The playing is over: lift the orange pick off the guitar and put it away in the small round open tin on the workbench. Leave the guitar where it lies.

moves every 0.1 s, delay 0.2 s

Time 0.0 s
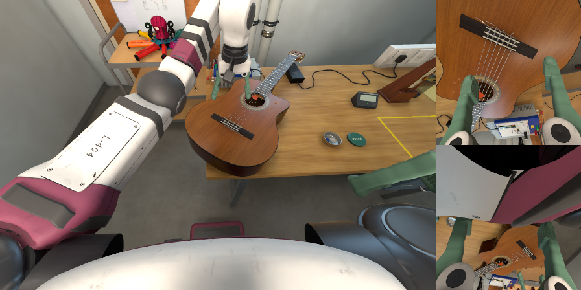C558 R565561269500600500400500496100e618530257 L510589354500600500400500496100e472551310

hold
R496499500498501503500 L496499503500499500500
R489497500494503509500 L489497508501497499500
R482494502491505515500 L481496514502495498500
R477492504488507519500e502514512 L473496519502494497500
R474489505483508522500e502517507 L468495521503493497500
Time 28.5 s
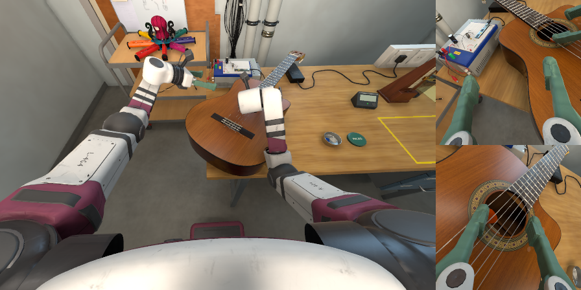C557 R539610378529559576595471486060e548610290 L490599393577547544552495415100e441577310

R500503502499498498494
hold
hold
R501504501499500500504
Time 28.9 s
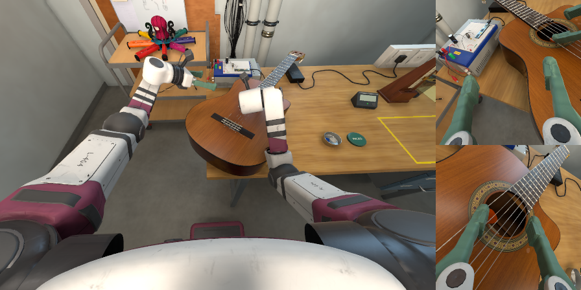C557 R539610379528558576595470488060e548610290 L490599393577546544552495415100e441577310

hold
R502503501
hold
R501503501500500499500
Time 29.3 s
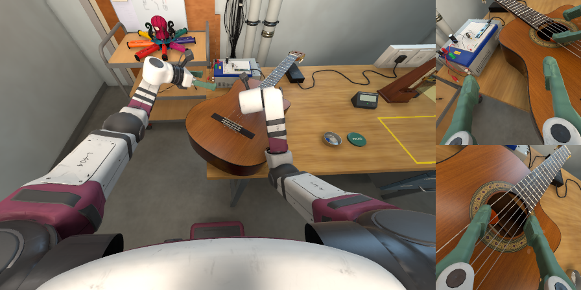C557 R539611379528559576595470488054e549610290 L490599393577546544552495415100e441577310

R499503502500499498493
hold
hold
R502503501
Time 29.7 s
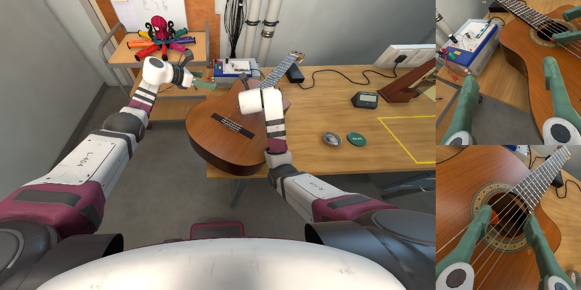C557 R538611379527558577595470489050e548610290 L490599393577547544552495415100e441577310

hold
R501503502499500499500
R499504503499499499494
hold
hold
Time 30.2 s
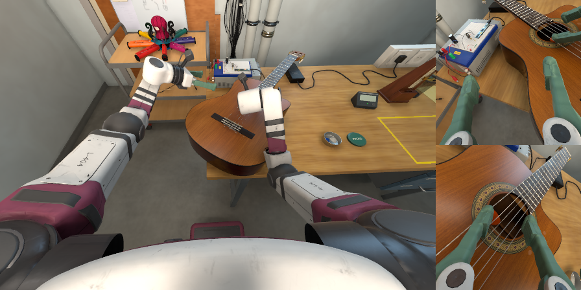C557 R537611379527558577595469490047e548610290 L490599393577546544552495415100e441577310

R501504501499500499504
hold
hold
hold
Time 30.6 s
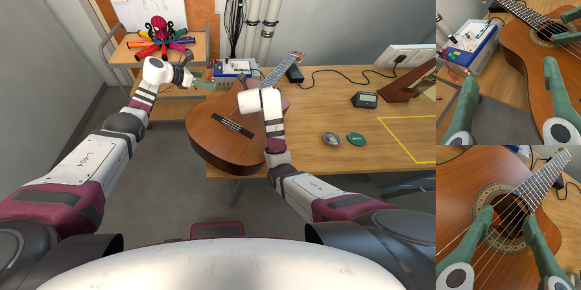C557 R537611380527558577595469490047e548610290 L490599393577546544552495415100e441577310

hold
hold
R502503502
hold
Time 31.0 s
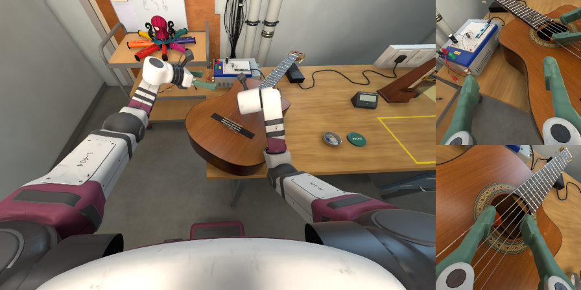C557 R537611380527558577595469491041e548610290 L490599393577546544552495415100e441577310

R500504502
R499504502499500499494
R499504502499499499500
hold
